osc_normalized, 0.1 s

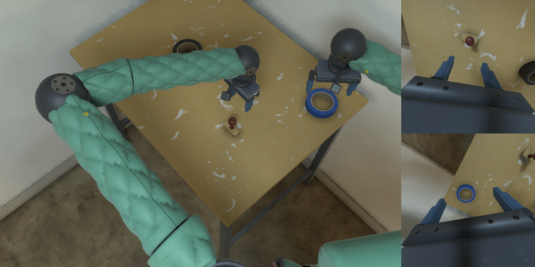R 704 -41 252, 0 0 -100, 0 100 0, 110. L 706 220 167, 0 0 -100, 72 69 0, 63. Camera -6 259 1320, 45 6 -89, 7 -100 -3

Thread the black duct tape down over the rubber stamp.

[-0.004, 0.000, 0.003, 0.000, 0.000, 0.000, -1.00, 0.057, 0.036, -0.020, -0.003, 0.000, 0.014, -0.26]
